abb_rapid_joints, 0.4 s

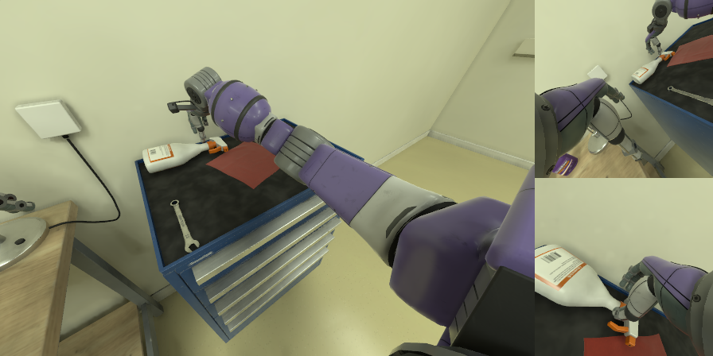R joints 98 20 -45 57 33 -68 27, 755 -183 86, 17 -1 -99, 98 -5 17, 43, tips 15 18 124, 24 76 125, 6 76 125, -10 41 66. L joints 126 73 -83 140 64 -65 56, 450 170 157, 25 -8 -97, -92 30 -26, 96, tips 15 13 123, 23 -104 125, 7 -106 125, -10 -40 66. Torso joints 439. Camera 153 -49 371, 63 -44 -65, -57 -82 0
T_ROB_R: MoveAbsJ [98.3,19.9,-45.4,56.7,33.0,-68.4,26.8], vmax, fine, tool0;
T_ROB_R: g_MoveTo 43.2;
T_ROB_R: Set_thumb [15.2,18.0,124.0];
T_ROB_R: Set_index [23.7,76.4,125.1];
T_ROB_R: Set_middle [6.4,75.9,124.8];
T_ROB_R: Set_ring [-9.9,40.5,65.7];
T_ROB_L: MoveAbsJ [125.9,73.5,-83.2,139.8,63.9,-65.4,55.7], vmax, fine, tool0;
T_ROB_L: g_MoveTo 96.0;
T_ROB_L: Set_thumb [14.7,12.6,122.8];
T_ROB_L: Set_index [23.5,-103.9,124.9];
T_ROB_L: Set_middle [6.7,-105.9,125.2];
T_ROB_L: Set_ring [-9.8,-40.1,66.3];
Set_torso [438.5];

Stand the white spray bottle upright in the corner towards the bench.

T_ROB_R: MoveAbsJ [97.8,19.4,-45.5,55.5,32.6,-67.0,26.7], vmax, fine, tool0;
T_ROB_R: g_MoveTo 43.6;
T_ROB_R: Set_thumb [15.3,17.6,124.1];
T_ROB_R: Set_index [23.6,76.6,125.1];
T_ROB_R: Set_middle [6.4,76.1,124.9];
T_ROB_R: Set_ring [-9.9,40.6,66.0];
T_ROB_L: MoveAbsJ [125.8,73.5,-83.3,139.7,63.9,-65.4,55.7], vmax, fine, tool0;
T_ROB_L: Set_thumb [14.8,12.0,123.1];
T_ROB_L: Set_index [23.6,-105.5,124.0];
T_ROB_L: Set_middle [6.7,-106.0,125.1];
T_ROB_L: Set_ring [-9.9,-40.1,66.4];
